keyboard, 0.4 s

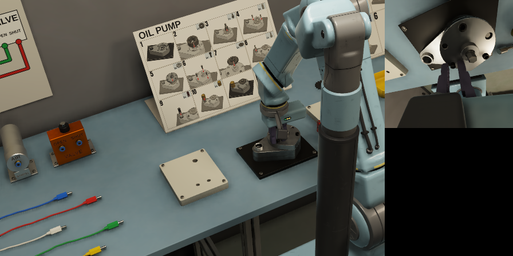R 103 899 1075, 0 100 0, 96 0 29, 16. Camera 972, -7 61 79, 99 12 0

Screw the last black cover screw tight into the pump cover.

> d4 s4 q47
